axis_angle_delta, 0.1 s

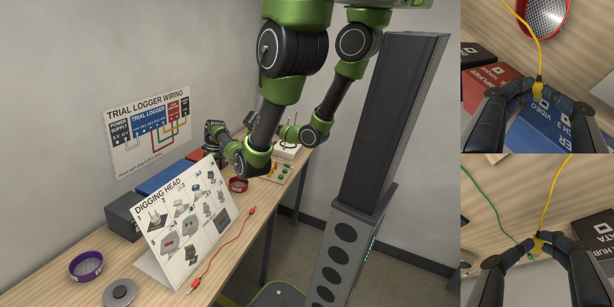R 592 -323 96, 38 -3 -92, 12 99 1, 8, tips 0 -13 144, 12 12 146, -12 13 147. L 529 16 103, 24 -28 -93, -53 76 -37, 9, tips 0 14 144, 12 -12 146, -12 -12 146. Base. Camera -225 757 766, 58 -66 -47, -74 -67 4

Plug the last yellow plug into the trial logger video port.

right position: -0.3 5.8 -1.3; rotation: 0.07 0.55 0.83 17.7; gripper: 0.0; thumb: 0.0 1.8 -0.8; index: 0.0 -1.4 -0.6; middle: 0.0 -1.7 -0.7
left position: 0.0 1.7 -1.5; rotation: 0.43 0.13 -0.90 14.7; gripper: 0.0; thumb: 0.0 -2.7 -1.5; index: 0.0 2.4 -1.2; middle: 0.0 2.4 -1.2
base: 0.0 0.0 0.0
